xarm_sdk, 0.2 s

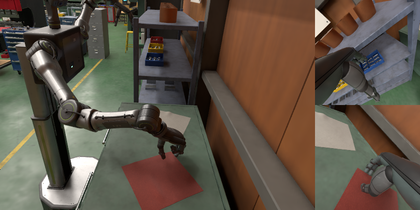R 747 -605 1112, 0 0 -100, 89 47 0, 38, tips 18 28 148, 28 84 149, 7 84 149, -12 48 79, -26 47 71. L 400 407 1498, 0 0 -100, -100 0 0, 114, tips 18 13 147, 25 -124 148, 5 -125 149, -15 -125 145, -33 -123 122. Camera 681 -1287 1707, 0 88 -47, 100 2 5
right.set_servo_cartesian([746.5, -605.0, 1112.1, 179.9, -0.1, 117.7])
right.set_gripper_position(286)
right.move_thumb(17.8, 27.5, 147.6)
right.move_index(27.7, 84.0, 149.1)
right.move_middle(7.5, 83.5, 148.8)
right.move_ring(-11.7, 47.8, 78.7)
right.move_little(-25.7, 46.5, 71.0)
left.set_servo_cartesian([400.3, 406.5, 1497.8, 179.9, 0.0, -90.1])
left.set_gripper_position(850)
left.move_thumb(17.9, 12.6, 147.0)
left.move_index(25.1, -124.1, 148.4)
left.move_middle(4.8, -124.5, 149.1)
left.move_ring(-14.9, -125.2, 144.7)
left.move_little(-33.4, -123.0, 122.4)

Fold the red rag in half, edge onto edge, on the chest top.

right.set_servo_cartesian([746.8, -605.5, 1107.3, 179.9, -0.2, 117.7])
right.set_gripper_position(290)
right.move_thumb(17.7, 27.2, 147.6)
right.move_index(27.7, 84.3, 149.2)
right.move_middle(7.5, 83.7, 148.9)
right.move_ring(-11.8, 47.9, 78.5)
right.move_little(-25.4, 46.5, 71.0)
left.set_servo_cartesian([400.4, 406.5, 1497.8, 180.0, 0.0, -90.1])
